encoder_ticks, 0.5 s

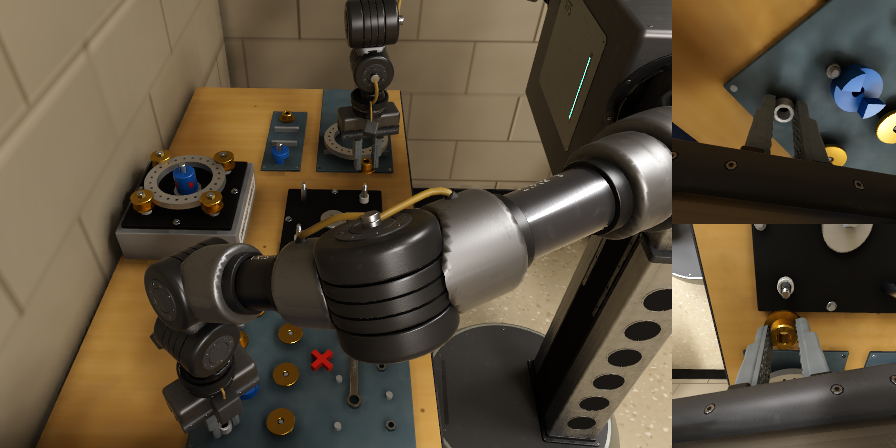R joints 98 17 -111 120 -71 -3 -97, 421 -126 84, 0 0 -100, 95 31 0, 25. L joints 93 38 -124 71 -60 12 81, 589 412 16, 0 0 -100, -71 -70 0, 19. Torso joints 730. Base. Camera 399 752 727, 7 -73 -68, -100 -10 0
3161,2244,789,3414,1246,2018,947,25,3103,2480,642,2859,1366,2181,2966,19,730,0,0,2048

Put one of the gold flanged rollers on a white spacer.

3155,2191,785,3385,1257,2019,970,0,3103,2480,642,2860,1365,2181,2967,0,730,0,0,2048
